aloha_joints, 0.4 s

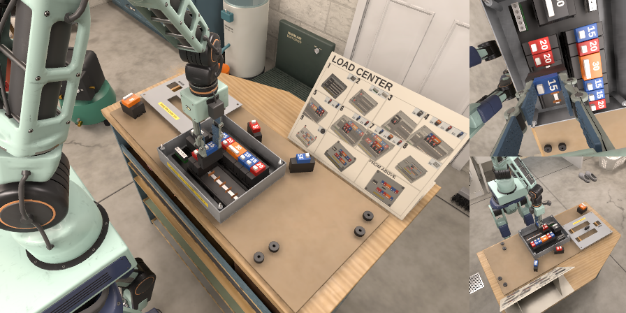R joints 23 23 36 125 -22 39 -61, 409 56 155, -1 0 -100, 100 0 -1, 37. Torso joints 426. Base. Camera 80 -432 774, 43 50 -75, 75 -66 -1
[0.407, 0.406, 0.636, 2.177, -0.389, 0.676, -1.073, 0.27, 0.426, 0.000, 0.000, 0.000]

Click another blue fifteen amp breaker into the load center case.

[0.340, 0.487, 0.555, 2.211, -0.483, 0.549, -0.989, 0.18, 0.426, 0.000, 0.000, 0.000]
